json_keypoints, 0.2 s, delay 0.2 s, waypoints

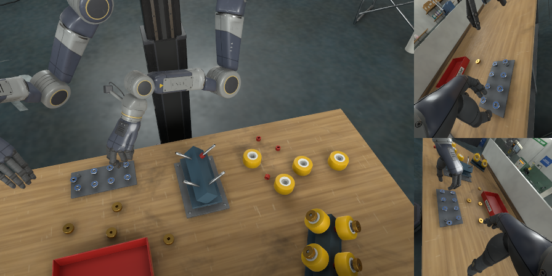R 389 -491 153, 0 0 -100, 71 70 0, 96, tips 15 -12 123, 21 106 124, 4 106 125, -13 107 122, -28 104 102. L 356 -215 72, 0 1 -100, -71 71 1, 36, tips 15 -21 124, 24 -73 125, 7 -73 125, -10 -41 66, -21 -39 60. Base. Camera 1010 -122 870, -63 16 -76, 25 97 0
{"right": {"points": [389.1, -492.0, 273.1, 347.5, -532.3, 153.1, 430.0, -450.7, 153.2], "thumb": [15.0, -12.0, 123.1], "index": [21.1, 105.7, 124.2], "middle": [4.0, 106.2, 125.3], "ring": [-12.5, 106.7, 121.6], "little": [-28.1, 104.4, 102.2]}, "left": {"points": [356.5, -216.6, 192.2, 336.1, -195.0, 72.6, 376.0, -234.9, 71.9], "thumb": [14.6, -21.3, 124.3], "index": [23.5, -72.7, 125.3], "middle": [6.5, -72.8, 125.1], "ring": [-9.7, -40.6, 65.7], "little": [-21.2, -39.1, 59.7]}, "base": [0.0, 0.0, 0.000]}

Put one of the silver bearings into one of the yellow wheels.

{"right": {"points": [389.4, -491.6, 273.3, 347.8, -531.8, 153.2, 430.3, -450.2, 153.4]}, "left": {"points": [353.7, -218.1, 170.6, 333.3, -198.2, 50.6, 373.5, -238.1, 50.5], "thumb": [14.7, -21.0, 124.3], "ring": [-9.8, -40.7, 64.9], "little": [-21.1, -38.8, 58.9]}, "base": [0.1, -0.1, 0.001]}
